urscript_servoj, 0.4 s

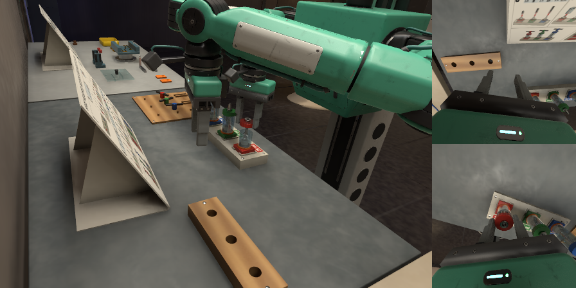R joints 95 14 -92 114 -86 87 -111, 428 38 116, 0 0 -100, 50 -87 0, 40. L joints 94 35 -83 88 -87 99 -141, 646 179 185, 0 0 -100, -26 -96 0, 49. Torso joints 579. Base. Camera 888 659 453, -45 -76 -48, -88 47 7
servoj([1.6545, 0.2522, -1.6113, 1.9822, -1.5077, 1.5227, -1.9402]) # right
rq_move(161) # right
servoj([1.6397, 0.6064, -1.4547, 1.5394, -1.5225, 1.7244, -2.4691]) # left
rq_move(141) # left
set_torso([0.579])
set_base([0.000, 0.000, 0.0000])

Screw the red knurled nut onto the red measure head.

servoj([1.6295, 0.2511, -1.6353, 1.9809, -1.5416, 1.5041, -1.9272]) # right
rq_move(184) # right
set_base([0.000, 0.000, 0.0002])
